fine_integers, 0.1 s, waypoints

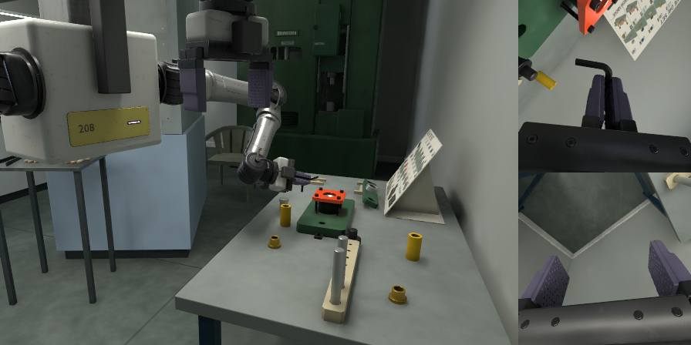R 504 -125 1258, 0 0 -100, 30 95 0, 94. L 356 464 983, 65 71 -26, -16 47 87, 6. Base. Camera 791 -517 1288, -50 82 -26, 85 52 1
50370,-12540,125823,4709,31041,7,9400,35575,46356,98344,3035,20449,13051,611,0,0,0

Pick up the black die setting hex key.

50350,-12543,125771,4709,31043,-6,9400,36345,54019,98225,5961,18555,15941,0,-6,0,3
